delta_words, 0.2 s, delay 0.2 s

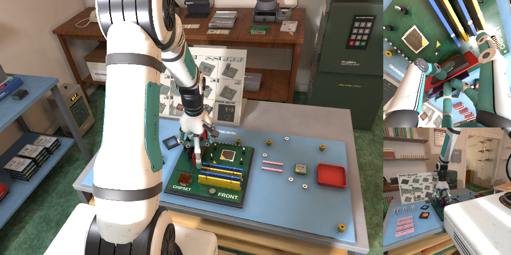R -48 699 717, -1 100 2, -96 -1 29, 15, tips 0 -15 132, 89 -29 145, 8 13 132, -8 13 132, -89 -29 145. Base. Camera 792, -7 65 75, 100 10 0

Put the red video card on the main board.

R right 1 down 6 near 1 tipaway 1 tipleft 1 close 15t500510493i500500500m499490494r500489493l500500500 B500500500
